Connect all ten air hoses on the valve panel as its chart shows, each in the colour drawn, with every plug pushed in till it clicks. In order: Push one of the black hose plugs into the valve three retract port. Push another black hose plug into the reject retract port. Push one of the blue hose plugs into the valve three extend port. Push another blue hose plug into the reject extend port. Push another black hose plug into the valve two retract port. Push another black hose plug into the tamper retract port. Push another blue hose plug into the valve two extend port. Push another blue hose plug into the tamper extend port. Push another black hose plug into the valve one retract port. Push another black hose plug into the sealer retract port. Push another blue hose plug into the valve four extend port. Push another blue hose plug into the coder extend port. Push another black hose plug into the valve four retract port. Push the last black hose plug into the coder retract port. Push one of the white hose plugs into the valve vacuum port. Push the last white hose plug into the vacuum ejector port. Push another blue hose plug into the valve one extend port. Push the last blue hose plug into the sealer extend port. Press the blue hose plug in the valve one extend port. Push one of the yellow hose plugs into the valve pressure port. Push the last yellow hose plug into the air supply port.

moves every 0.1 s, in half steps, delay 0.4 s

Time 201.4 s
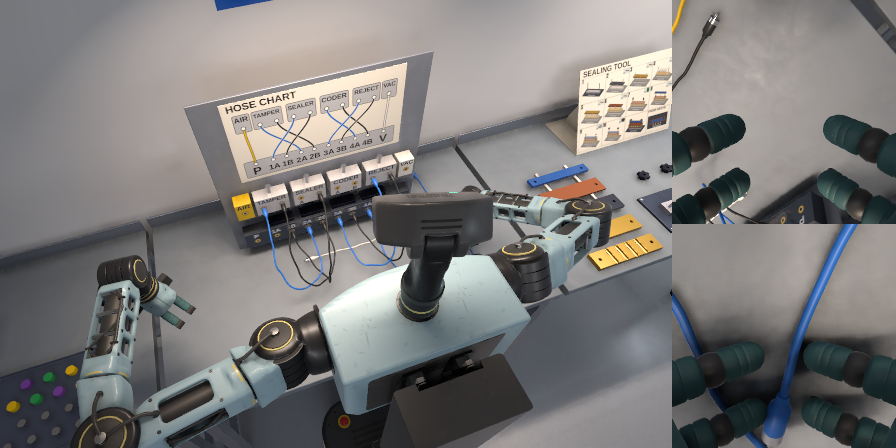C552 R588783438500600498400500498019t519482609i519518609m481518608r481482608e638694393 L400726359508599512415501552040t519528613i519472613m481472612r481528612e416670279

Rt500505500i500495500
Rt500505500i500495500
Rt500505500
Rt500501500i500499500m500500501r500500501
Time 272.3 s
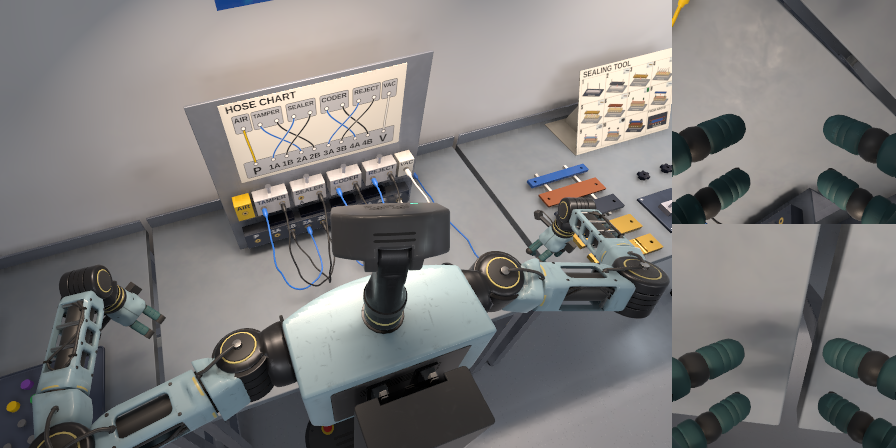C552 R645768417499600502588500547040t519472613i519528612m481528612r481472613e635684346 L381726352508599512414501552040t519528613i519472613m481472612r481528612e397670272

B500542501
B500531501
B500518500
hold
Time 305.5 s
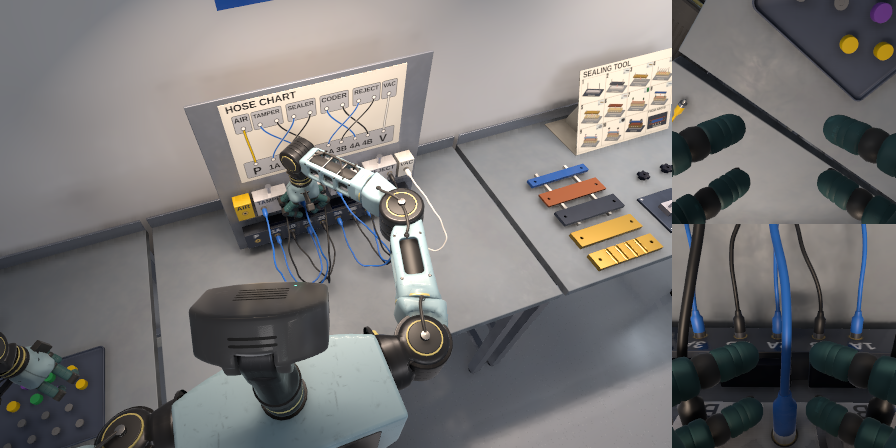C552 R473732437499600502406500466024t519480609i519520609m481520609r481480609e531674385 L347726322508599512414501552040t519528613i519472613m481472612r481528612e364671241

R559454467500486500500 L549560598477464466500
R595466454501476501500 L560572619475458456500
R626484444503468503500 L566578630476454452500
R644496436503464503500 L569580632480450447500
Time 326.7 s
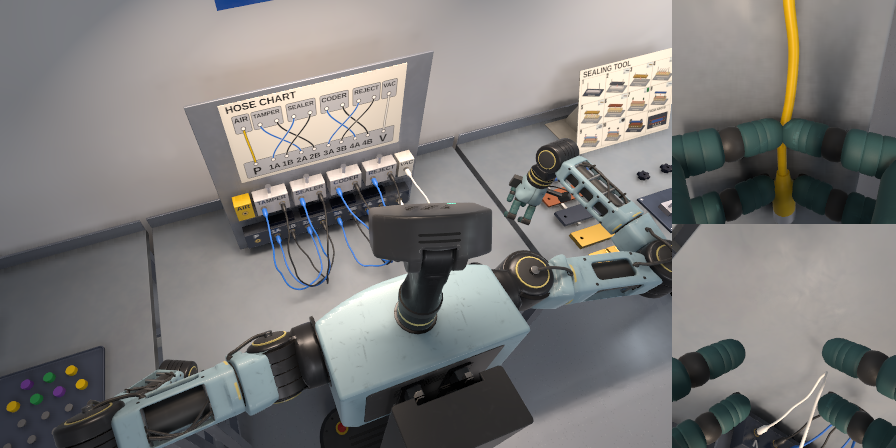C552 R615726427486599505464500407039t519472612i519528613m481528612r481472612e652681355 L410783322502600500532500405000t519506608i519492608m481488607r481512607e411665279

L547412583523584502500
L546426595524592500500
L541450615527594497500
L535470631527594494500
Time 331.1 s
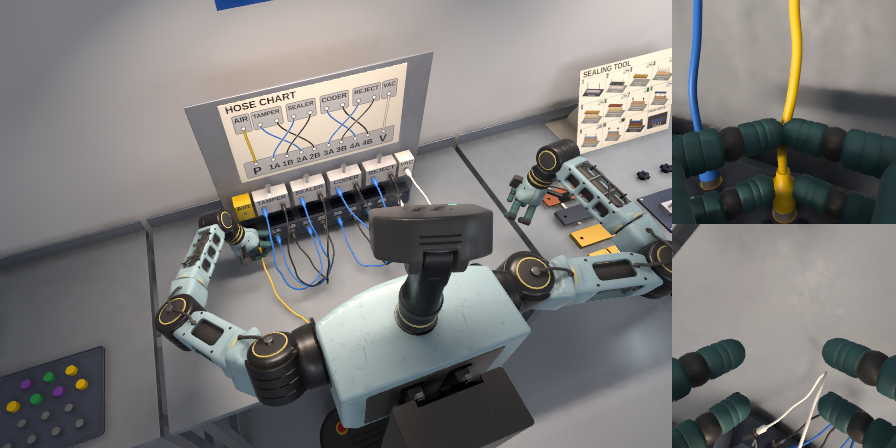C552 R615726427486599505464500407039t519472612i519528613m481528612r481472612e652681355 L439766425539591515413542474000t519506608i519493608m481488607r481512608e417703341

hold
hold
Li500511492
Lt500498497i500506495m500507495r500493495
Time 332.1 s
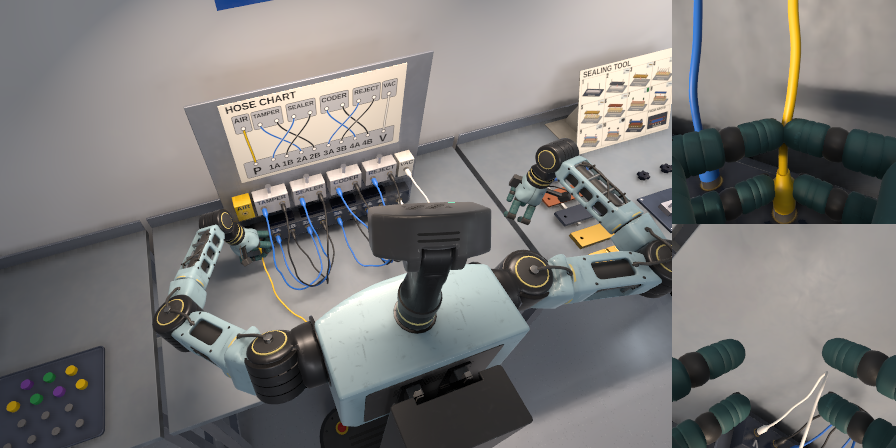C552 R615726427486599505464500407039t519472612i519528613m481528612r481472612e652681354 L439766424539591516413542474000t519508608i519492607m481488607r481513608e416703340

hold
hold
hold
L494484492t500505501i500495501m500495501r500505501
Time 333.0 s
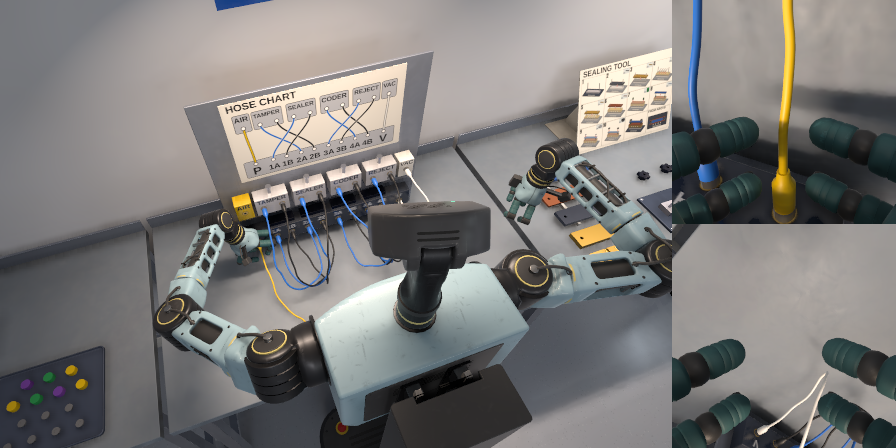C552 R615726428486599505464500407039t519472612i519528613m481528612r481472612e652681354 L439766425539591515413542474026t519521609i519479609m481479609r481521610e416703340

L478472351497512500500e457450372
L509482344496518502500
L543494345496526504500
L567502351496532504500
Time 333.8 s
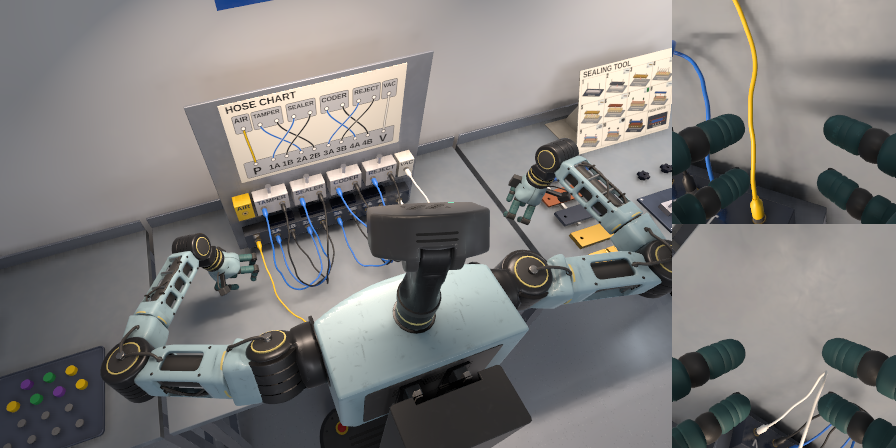C552 R615726427486599505464500407039t519472612i519528613m481528612r481472612e652681354 L432755393538592513411540480041t519528613i519471613m481472613r481528612e404691311

L618514407498564511500
L623516441498576514500
L626518474501584517500e508592607
L623520492504588517500e523602633
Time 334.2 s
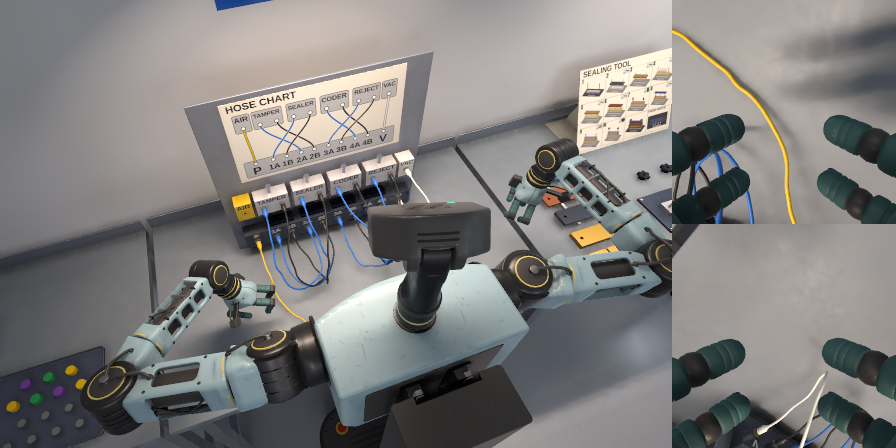C552 R615726427486599505464500407039t519472612i519528613m481528612r481472612e652681354 L446756371536593505407536497041t519528613i519471613m481472613r481528612e404684298

L624520496507588517500
L626520492509590517500
L627520491514590515500
L626520492515590513500
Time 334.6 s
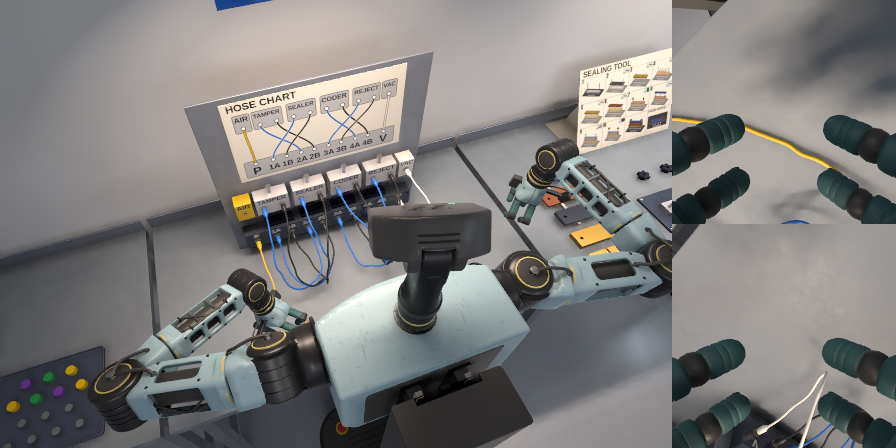C552 R615726427486599505464500407039t519472612i519528613m481528612r481472612e652681355 L463758359530595494408530526041t519528613i519471613m481472613r481528612e404691304

L625520499518590510500
L622520502518590510500
L621520506519590506500
L616520505520586505500
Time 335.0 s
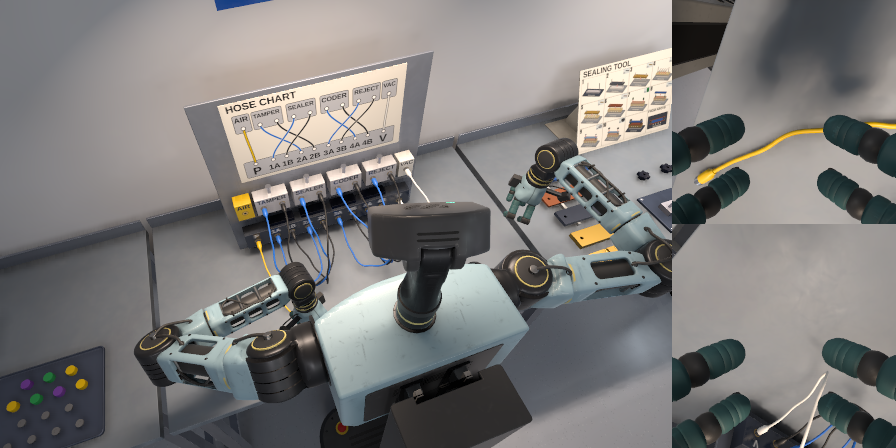C552 R615726428486599505464500407039t519472612i519528613m481528612r481472612e652681354 L484762359513598485434520572041t519528613i519471613m481472613r481528612e412706327

L601516505517576502500
L578514503514560499500
L548508500508538500500
hold
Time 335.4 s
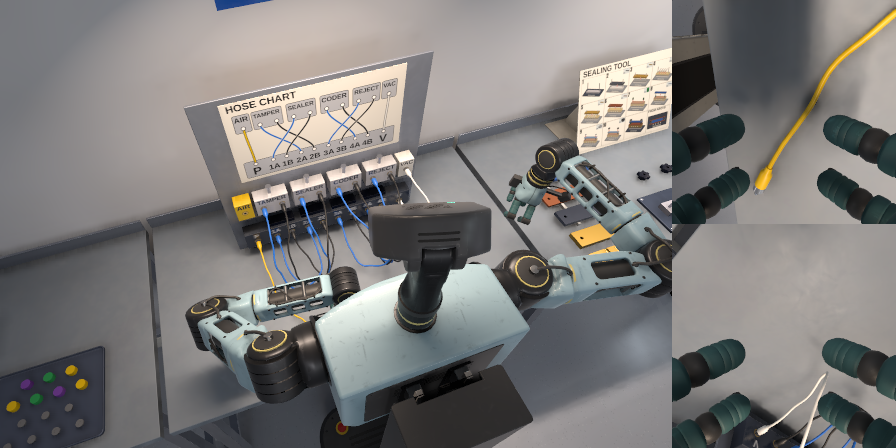C552 R615726428486599505464500407039t519472612i519528613m481528612r481472612e652681354 L501765359502599490470510595041t519528613i519471613m481472613r481528612e429716347

hold
L501500499501502499500
hold
hold
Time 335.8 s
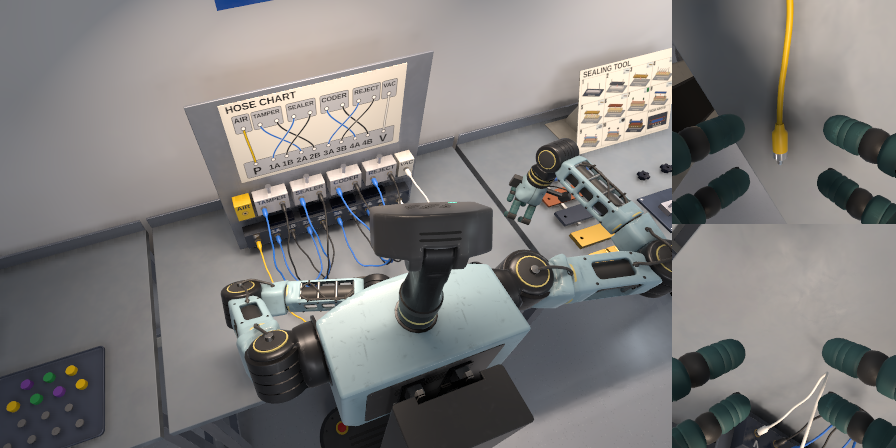C552 R615726428486599505464500407039t519472612i519528613m481528612r481472612e652681354 L518768361497600499512501599041t519528613i519471613m481472613r481528612e443717358

L498514496501496499500t500497497i500503497m500502497r500497497
L494530495501494499500
L491550492501492499500m500503497
L490560491501490499500t500496498i500503498m500503498r500497498
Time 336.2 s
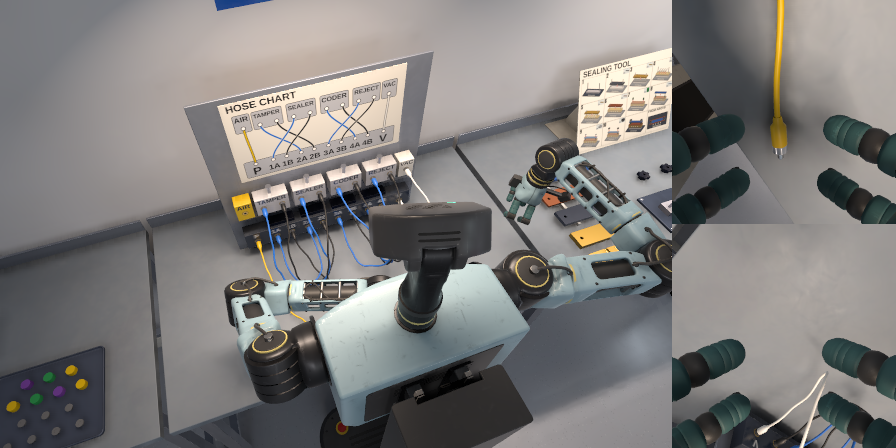C552 R615726428486599505464500407039t519472612i519528613m481528612r481472612e652681354 L519768361497600500515500599041t519528613i519471613m481472613r481528612e444717358

L492560490t500496499i500504499m500504499r500496499
L495552493t500495500m500504500r500495500
L498542496t500495500i500505500m500505500r500495500
L499534499t500495500i500505500m500505500r500495500
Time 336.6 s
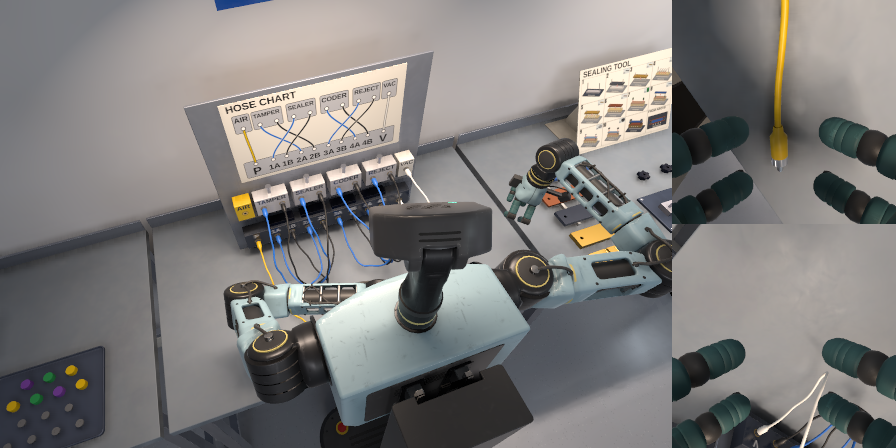C552 R615726428486599505464500407039t519472612i519528613m481528612r481472612e652681354 L519773360498600501512500599035t519525610i519474610m481474610r481525610e443718357

L499522499t500495500i500505500m500505500r500495500
L497512497t500495500i500505500m500505500r500495500
Lt500495500i500505500m500505500r500495500
Lt500495500i500505500m500504501r500496501
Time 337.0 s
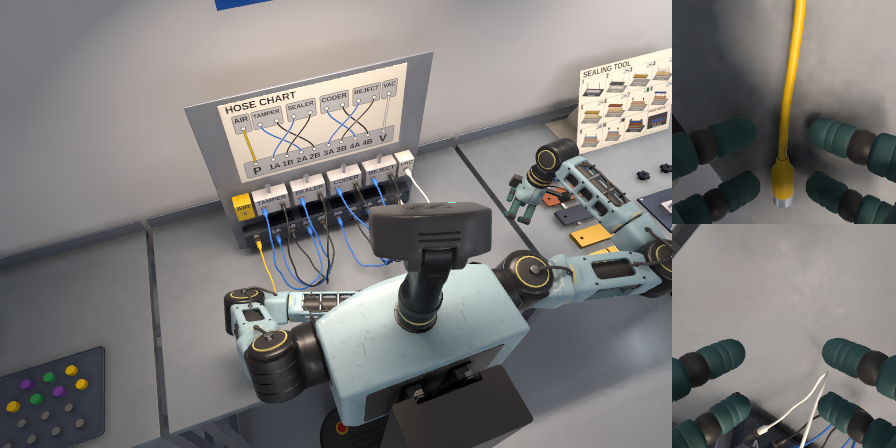C552 R615726428486599505464500407039t519472612i519528613m481528612r481472612e652681354 L518782360498600501510500600024t519519609i519479609m481479609r481520609e443721354

Lt500495500i500505500m500504501r500496501
L499506499t500495501i500504501m500499501r500501501
Lt500495501i500504501
Lt500495500i500505500
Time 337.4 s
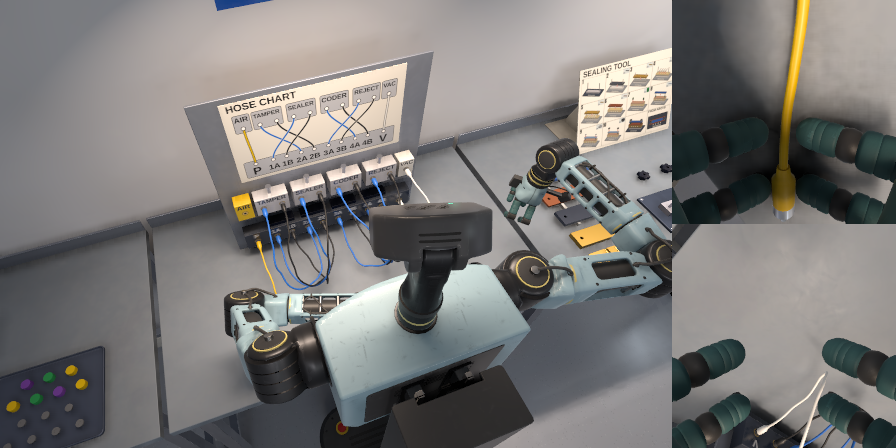C552 R615726427486599505464500407039t519472612i519528613m481528612r481472612e652681354 L518783359499600501510499600012t519513609i519485608m481485608r481514608e443721354

Lt500495500
Lt500499499i500502499m500501500r500498500
Lt500496496i500507495m500507496r500493496
Lt500493493i500512491m500512492r500488492
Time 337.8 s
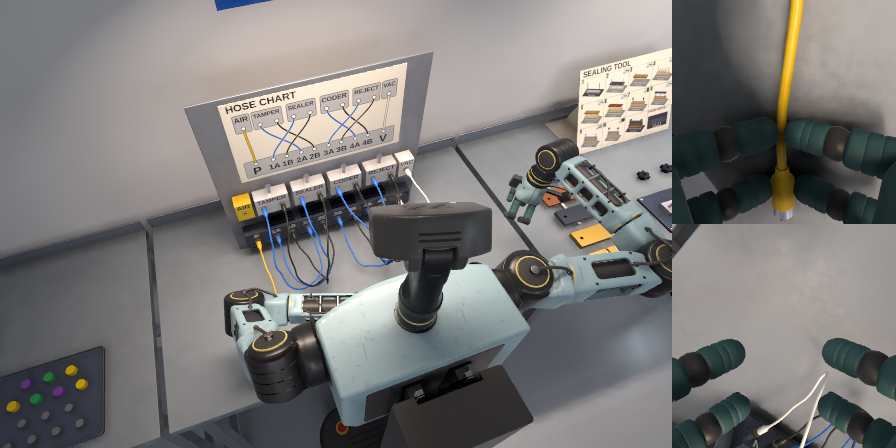C552 R615726428486599505464500407039t519472612i519528613m481528612r481472612e652681355 L518783360499600501510499600001t519507609i519490609m481486608r481513608e443721354

Lt500491493i500513490m500513491r500488491
Lt500492494m500511492r500488492
Lm500511493
hold
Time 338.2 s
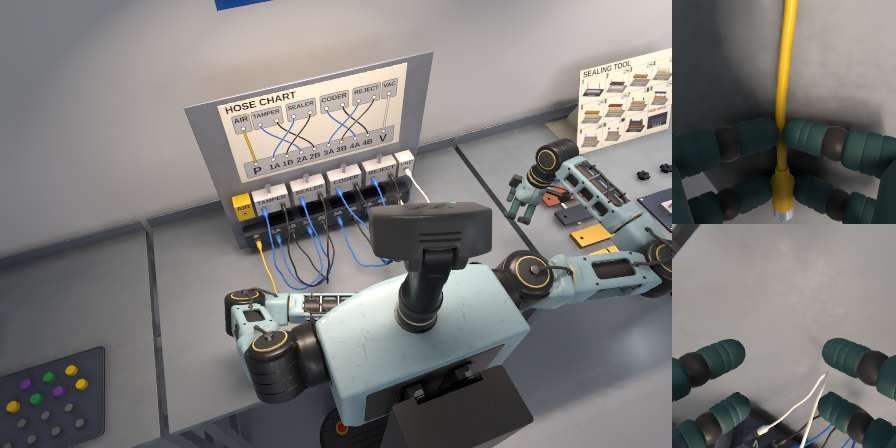C552 R615726428486599505464500407039t519472612i519528613m481528612r481472612e652681355 L518783360498600501510499600000t519507609i519490608m481486608r481513608e443721354

Li500512492r500489493
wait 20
L497482497
L496460499500498500500
L496428507500490500500
L492404517499480499500
L485384543499456499500
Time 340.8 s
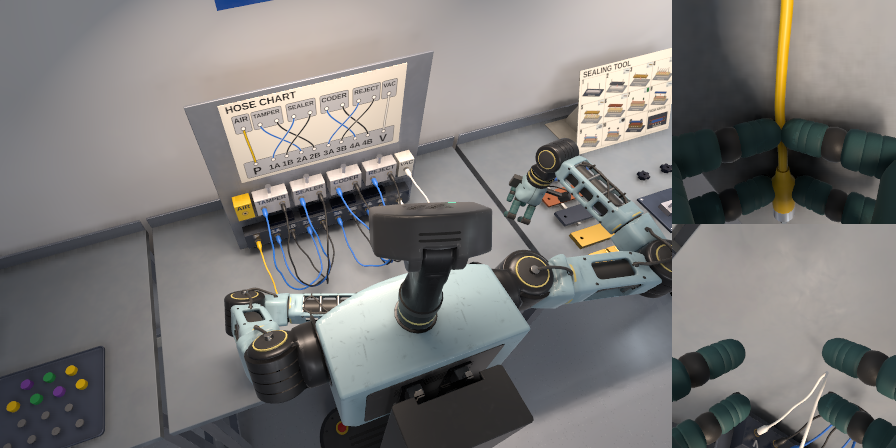C552 R615726428486599505464500407039t519472612i519528613m481528612r481472612e652681354 L518784360498600501510499600000t519506608i519491607m481488607r481512607e443721354

L476372565499436499500e486456525
L469366580500418500500e479424541
L460366583501412499500e473400545
L444370574501408499500e455390532
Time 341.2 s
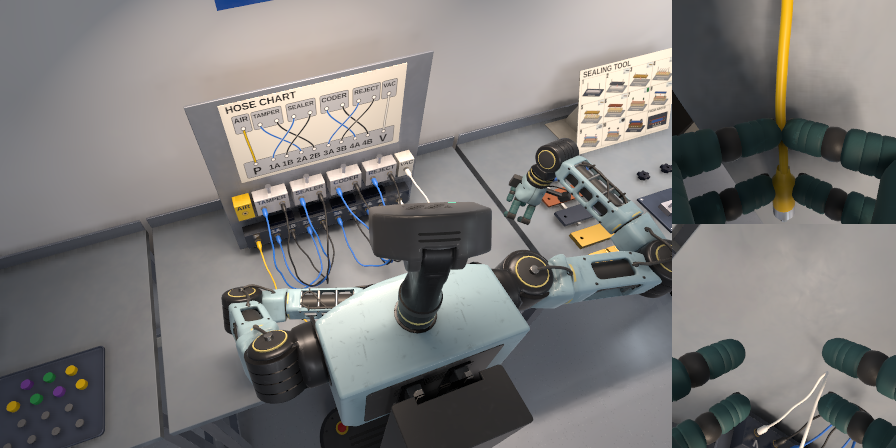C552 R615726428486599505464500407039t519472612i519528613m481528612r481472612e652681354 L518777360499600501507499600000t519506608i519491608m481488607r481512608e442719355

L421380558501408499500e435390506
L391398531500414500500e412410469
L367420507500420500500e393434431
L350440484500428500500
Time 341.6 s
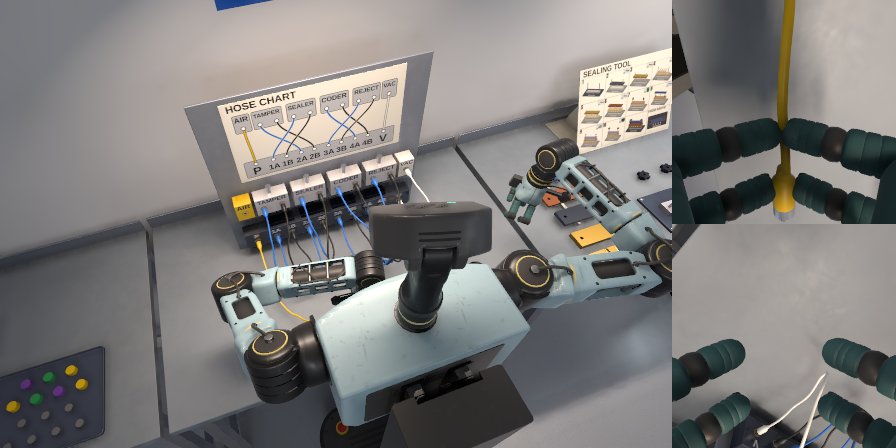C552 R615726428486599505464500407039t519472612i519528613m481528612r481472612e652681354 L513755372500600500468500595000t519506608i519491608m481488607r481512608e438709360

L343454474500434500500
L338462480499434501500
L338466497499434501500
L344472529499430501500
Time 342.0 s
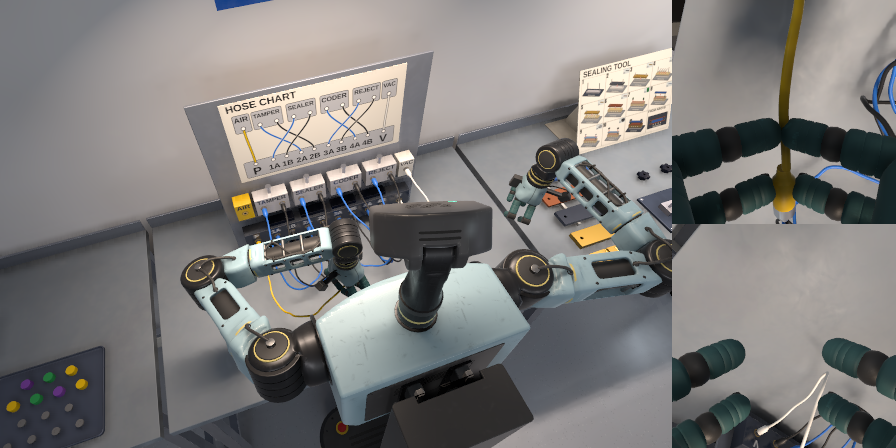C552 R615726428486599505464500407039t519472612i519528613m481528612r481472612e652681354 L501739379500600501431500573000t519506608i519491608m481488607r481512608e426694357

L357478563500428503500
L373484596501428501500
L389488618501432501500r500488491
L401492631503436503500e515496546
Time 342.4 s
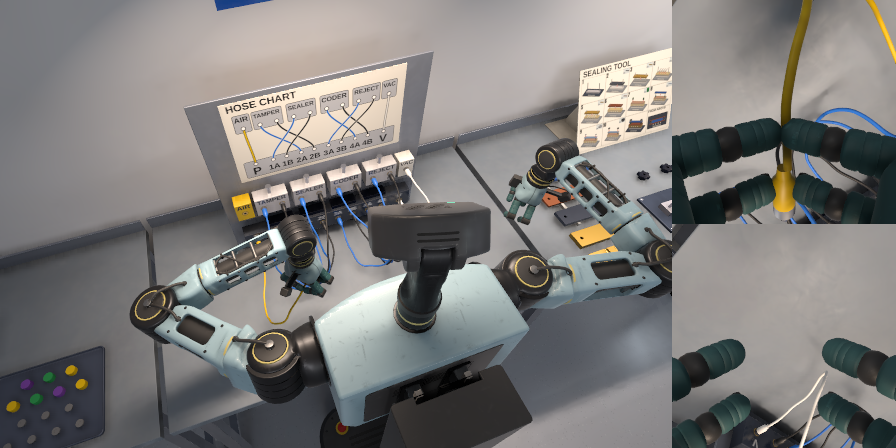C552 R615726427486599505464500407039t519472612i519528613m481528612r481472612e652681354 L474731377501600501408500539000t519506608i519491608m481488607r481512608e409689336

L412498631503442503500e523498561
L426508621503454503500e527498565
L442516606503468503500
L458522586
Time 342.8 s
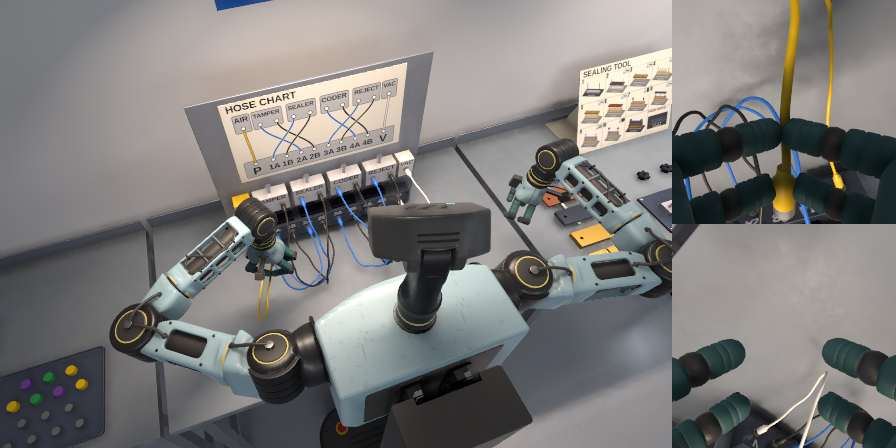C552 R615726427486599505464500407039t519472612i519528613m481528612r481472612e652681354 L453728389501600501400501501000t519506608i519491608m481488607r481512608e406686329

L469522567
L482516543
L491508522
hold
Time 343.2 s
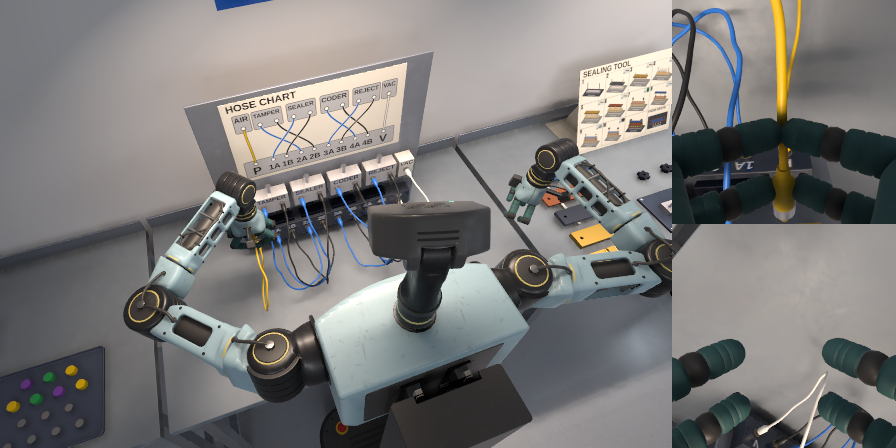C552 R615726428486599505464500407039t519472612i519528613m481528612r481472612e652681354 L440729409500600501403500474000t519506608i519492608m481488607r481512608e410686339

hold
hold
hold
hold
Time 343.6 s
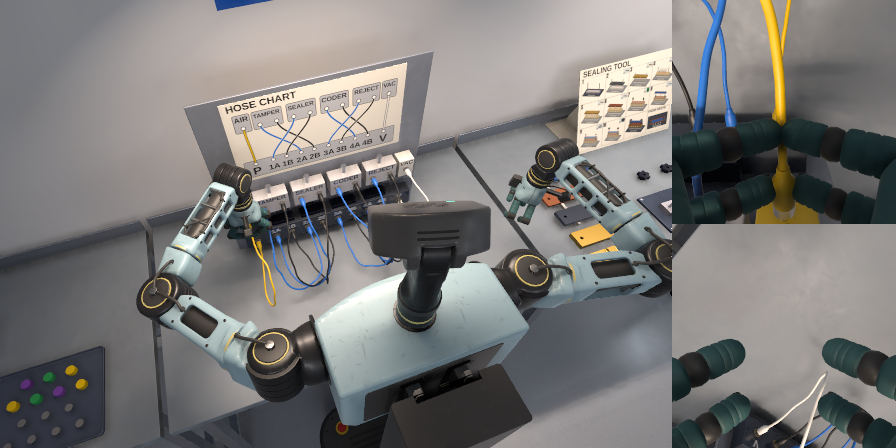C552 R615726428486599505464500407039t519472612i519528613m481528612r481472612e652681354 L437732418499600501404500471000t519506608i519492608m481488607r481512608e414687345

hold
L496500502
L490500508
L489500515
L490500518
L491498519
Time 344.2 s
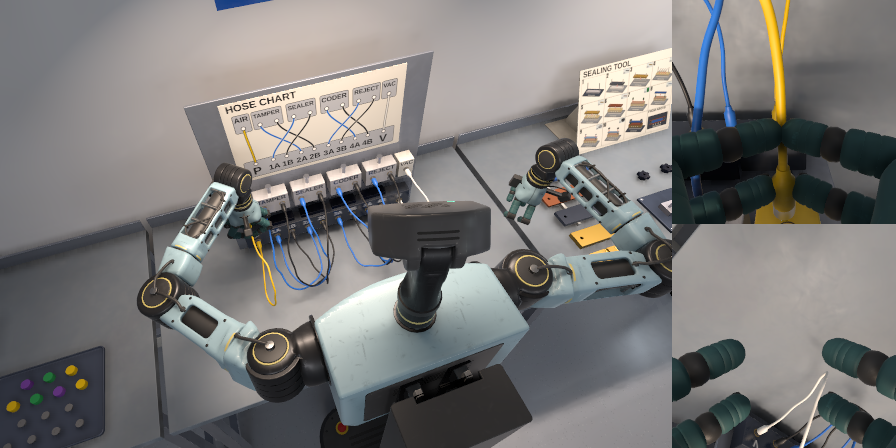C552 R615726428486599505464500407039t519472612i519528613m481528612r481472612e652681354 L437732418499600502404499471000t519506608i519492608m481488607r481512608e414687345

L493498520
L493498520
L491498522
L491500522
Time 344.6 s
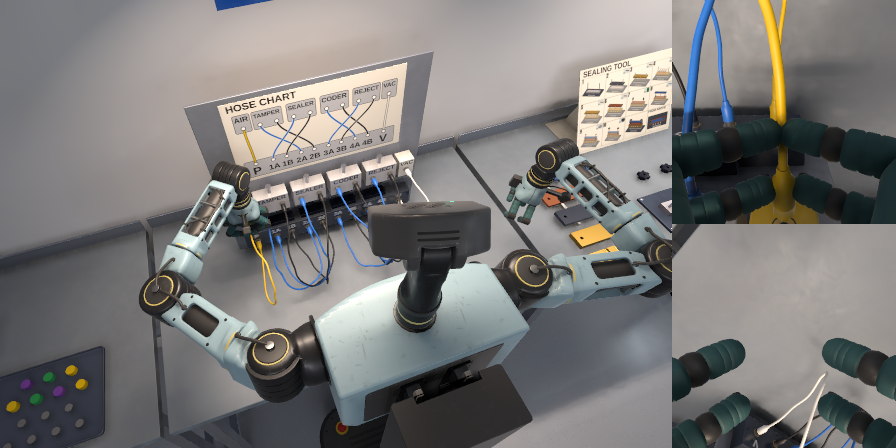C552 R615726427486599505464500407039t519472612i519528613m481528612r481472612e652681354 L435732420499600502404500471000t519506608i519492608m481488607r481512608e415687346

L491500522
L491502519
L494502513
L496500504
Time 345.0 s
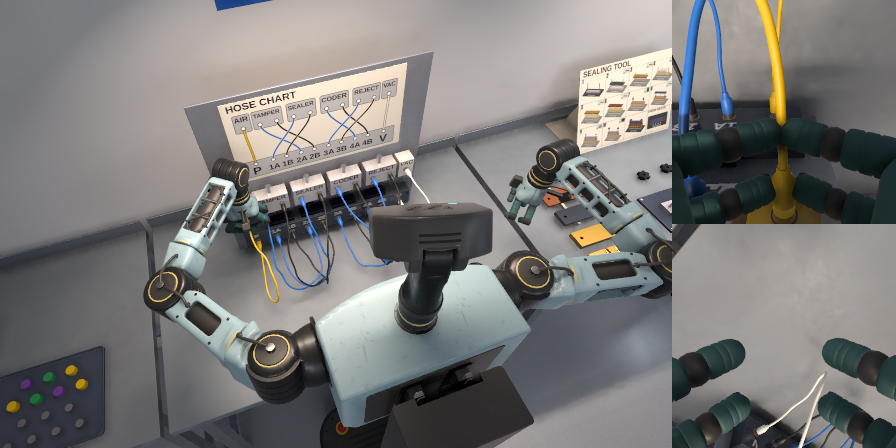C552 R615726427486599505464500407039t519472612i519528613m481528612r481472612e652681354 L435732423499600502404500471000t519506608i519492608m481488607r481512608e416687349

L499500499
L499500499
L499500499
L499500499
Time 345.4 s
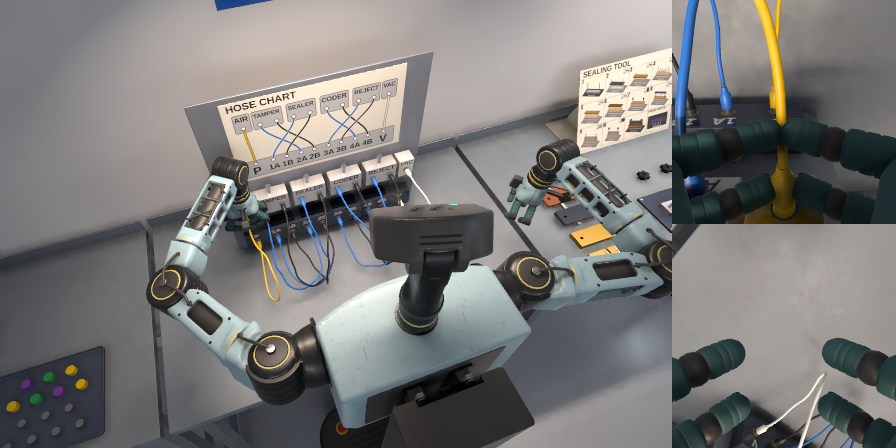C552 R615726427486599505464500407039t519472612i519528613m481528612r481472612e652680355 L434732424499600502404499471000t519506608i519492608m481488607r481512608e417687350

hold
hold
hold
Lt500497497i500506495m500506496r500493495
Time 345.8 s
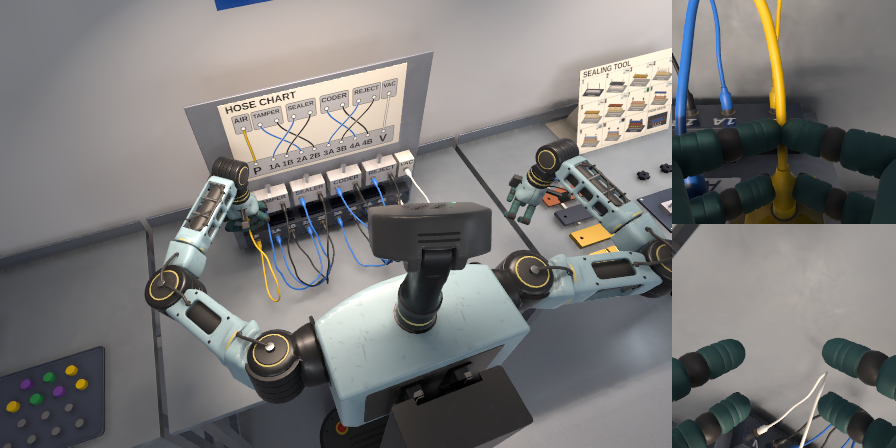C552 R615726427486599505464500407039t519472612i519528613m481528612r481472612e652680355 L434732424499600502404499471000t519506608i519492608m481488607r481512608e416687349

Lt500507500i500496499m500498500r500501499
Lt500513501i500489501m500493502r500507501
Lt500514502i500488502m500492502r500508501
Lt500509501m500492502r500508501
Li500496501m500496501r500504501
Lt500501500m500499500r500501500
hold
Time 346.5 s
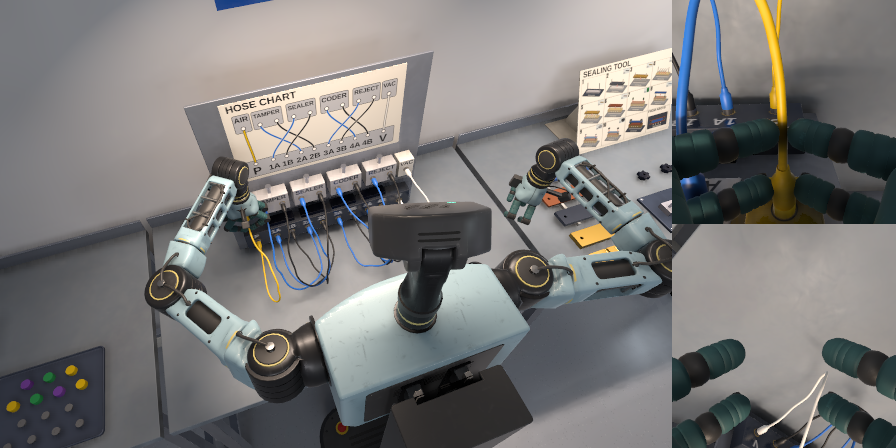C552 R615726427486599505464500407039t519472612i519528613m481528612r481472612e652680354 L434732424499600502404499471008t519512608i519488607m481486608r481514608e416687349

Lt500499500
hold
hold
L500482494t500508503i500492503m500492503r500508503
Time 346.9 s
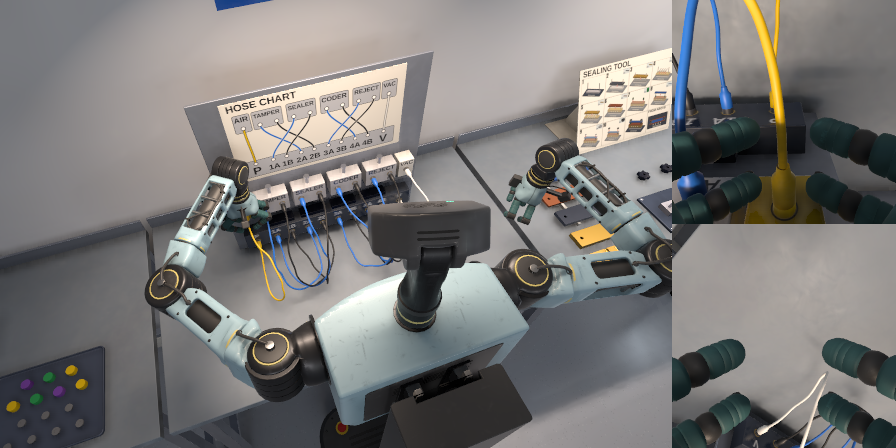C552 R615726428486599505464500407039t519472612i519528613m481528612r481472612e652681354 L434732424499600502404499471025t519521609i519480609m481479609r481521609e416687349

L498464485500502500500
L485452460503510500500i500493503
L469452429504520501500t500503501
L449468395506532500500r500501501
L432486369506542500500
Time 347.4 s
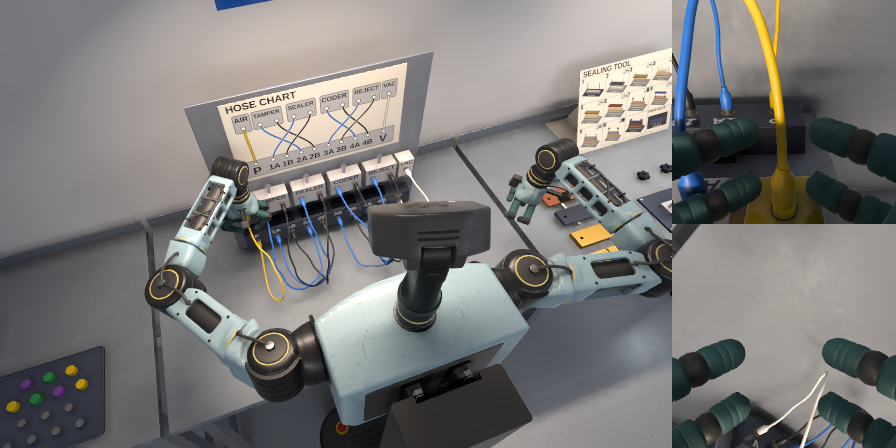C552 R615726428486599505464500407039t519472612i519528613m481528612r481472612e652681354 L434732424499600502404499471027t519522610i519479610m481478610r481522610e416686349

L422498354506548500500
L418504348506550500500
L420506347506552500500
L421506348504552498500
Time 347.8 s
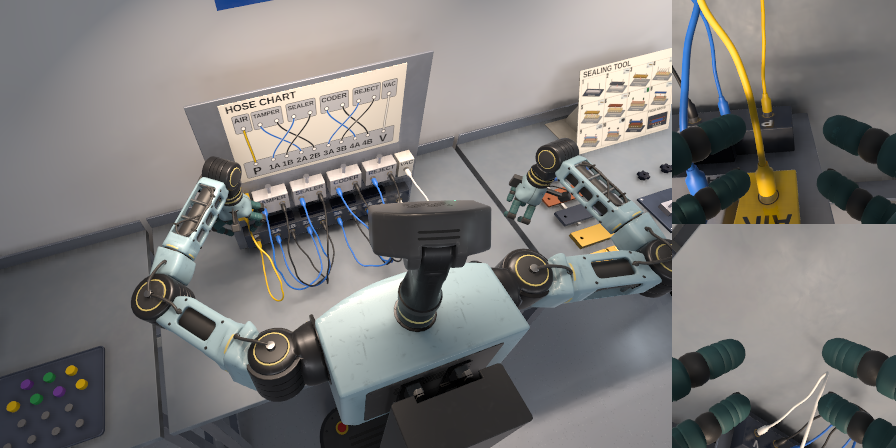C552 R615726428486599505464500407039t519472612i519528613m481528612r481472612e652681354 L431724416498600504402499479040t519528612i519472613m481472612r481528612e411685341

L420506347504552498500
L421504348506550497500e530448333
L421504351506550497500
L426504361506546497500
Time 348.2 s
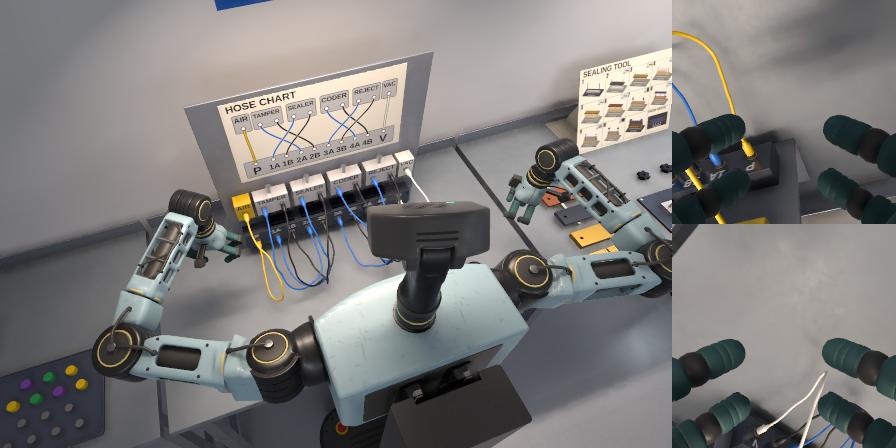C552 R615726427486599505464500407039t519472612i519528613m481528612r481472612e652681354 L418725393500600509400499506040t519528612i519472613m481472612r481528613e403682314

L439504383504538496500
L454502413503528497500
L473500446501518499500
hold
